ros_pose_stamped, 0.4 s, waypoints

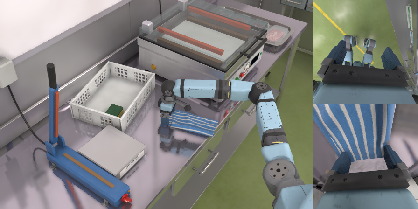R 358 -833 869, -1 0 -100, 45 89 0, 88. L 575 -14 1030, 0 0 -100, 0 -100 0, 94. Camera 609 420 2071, -11 -74 -66, -99 15 1
right_pose: {position: {x: 0.3577, y: -0.8334, z: 0.8690}, orientation: {x: -0.232, y: -0.973, z: 0.002, w: 0.002}}
right_gripper: {position: 0.0882}
left_pose: {position: {x: 0.5753, y: -0.0144, z: 1.0304}, orientation: {x: -1.000, y: 0.000, z: 0.000, w: 0.000}}
left_gripper: {position: 0.0940}

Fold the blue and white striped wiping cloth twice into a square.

right_pose: {position: {x: 0.3647, y: -0.8193, z: 0.8823}, orientation: {x: -0.241, y: -0.970, z: -0.004, w: 0.001}}
right_gripper: {position: 0.0940}
left_pose: {position: {x: 0.5752, y: -0.0140, z: 1.0307}, orientation: {x: -1.000, y: 0.000, z: 0.000, w: 0.000}}
